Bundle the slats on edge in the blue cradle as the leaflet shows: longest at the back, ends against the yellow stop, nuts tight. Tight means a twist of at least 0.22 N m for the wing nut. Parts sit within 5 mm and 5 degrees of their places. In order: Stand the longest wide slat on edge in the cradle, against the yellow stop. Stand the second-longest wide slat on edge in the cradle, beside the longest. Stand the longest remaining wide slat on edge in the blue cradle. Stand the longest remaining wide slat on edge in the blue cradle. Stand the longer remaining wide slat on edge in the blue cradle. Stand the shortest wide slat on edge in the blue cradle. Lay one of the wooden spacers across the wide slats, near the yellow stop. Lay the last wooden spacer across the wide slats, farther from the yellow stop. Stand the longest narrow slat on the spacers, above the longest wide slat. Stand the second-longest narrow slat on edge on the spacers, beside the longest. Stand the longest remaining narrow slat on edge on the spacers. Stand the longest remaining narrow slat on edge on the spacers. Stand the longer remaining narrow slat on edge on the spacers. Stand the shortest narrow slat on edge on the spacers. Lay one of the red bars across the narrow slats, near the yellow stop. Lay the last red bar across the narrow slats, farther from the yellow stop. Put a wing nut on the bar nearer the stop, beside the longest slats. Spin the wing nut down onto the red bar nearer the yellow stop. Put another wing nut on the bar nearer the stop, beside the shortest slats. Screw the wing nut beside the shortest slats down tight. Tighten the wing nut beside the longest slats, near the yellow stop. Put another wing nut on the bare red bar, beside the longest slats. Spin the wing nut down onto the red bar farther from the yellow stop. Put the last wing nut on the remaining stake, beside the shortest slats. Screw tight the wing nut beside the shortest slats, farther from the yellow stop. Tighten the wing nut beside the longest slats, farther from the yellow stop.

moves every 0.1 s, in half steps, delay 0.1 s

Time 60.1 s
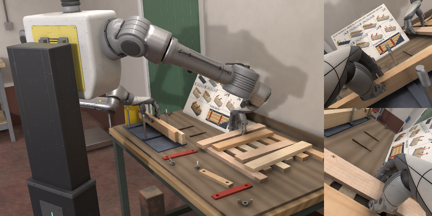C518 R573670655491599495452500587048t513518634i525582635m507582636r489583632e559588564 L479660693537593502414535462016t516466633i525434636m506436636r489436631e351615682

Rt500506499i499497500m500498499r500495500 Lt500499500i500499500m500498500r500498500
Rt502521496i499491498m500495498r500497499 Li500498500m500498500r500498500
Rt503534491i499486496m499493497r500496499 L497492498t499504500i500494500m500495500r500494500
R498496499t503536490i499484496m499491497r500495499 L495482497t499509500i500491500m500491500r500490500
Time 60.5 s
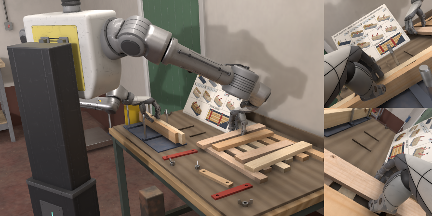C518 R573671656491599495451500587045t513519634i525580635m507581635r489580631e559588564 L479659693537593502415535462018t516467634i524433636m506434636r489434631e351615682

R498482499t503535490i499482496m499490497r500495499 L493466496t498512500i500489500m500488500r500488500
R498458499500502500500t503535490m500489497 L494448499t498512501i500489500m500488500r499488500e499472532
R493440500500510500500t503534490 L499428497499498502500t498511501i500489500m500488500r499488500e508462547
R484436499503526499500t503534490i498482496 L509412494496498507500t499508500i500492500m500491500r499491500e525454558
